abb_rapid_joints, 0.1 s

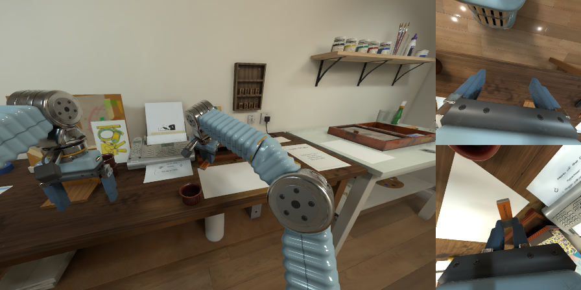R joints -26 24 6 63 -41 86 71, 580 -141 101, 41 -18 -89, 67 73 16, 21. L joints -21 9 3 71 -20 108 19, 424 203 119, 0 0 -100, 0 100 0, 94. Torso joints 250. Camera 61 -26 390, 88 -26 -40, -29 -96 0
T_ROB_R: MoveAbsJ [-25.6,24.0,5.8,63.0,-41.0,85.9,71.3], vmax, fine, tool0;
T_ROB_R: g_MoveTo 21.3;
T_ROB_L: MoveAbsJ [-21.0,9.0,2.8,70.6,-19.7,107.8,18.9], vmax, fine, tool0;
T_ROB_L: g_MoveTo 94.0;
Set_torso [250.3];

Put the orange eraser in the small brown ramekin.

T_ROB_R: MoveAbsJ [-30.3,16.3,7.0,77.5,-48.7,78.2,72.3], vmax, fine, tool0;
T_ROB_R: g_MoveTo 15.5;
T_ROB_L: MoveAbsJ [-21.0,9.0,2.8,70.7,-19.7,107.7,18.9], vmax, fine, tool0;
